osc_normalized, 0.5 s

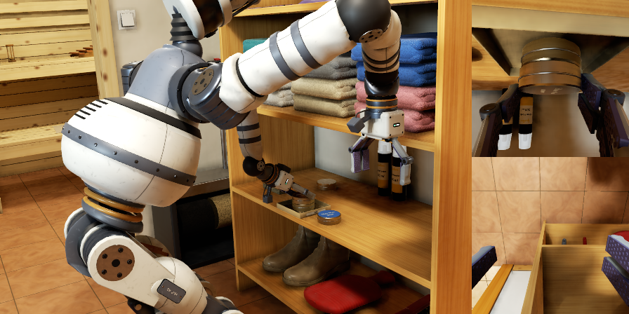R 397 -281 271, 0 0 -100, 0 100 0, 120. L 578 269 58, 81 8 -58, -10 99 0, 70. Camera -393 -1106 617, 46 86 -25, 87 -48 -6

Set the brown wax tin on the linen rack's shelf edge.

[0.000, 0.000, 0.000, 0.000, 0.000, 0.000, -1.00, -0.086, 0.005, 0.108, 0.000, 0.000, 0.000, -0.01]
